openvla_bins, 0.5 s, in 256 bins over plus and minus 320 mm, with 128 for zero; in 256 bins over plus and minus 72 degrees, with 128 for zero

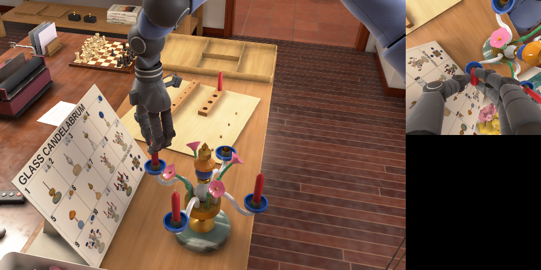R -120 16 1010, -1 81 58, 59 47 -65, 5, tips 0 -16 177, 15 10 178, -15 13 178. Base. Camera 861, 3 -80 -59

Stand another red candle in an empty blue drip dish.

128 128 128 128 129 128 23 128 125 129 128 130 128 128 131 129 128 128 128
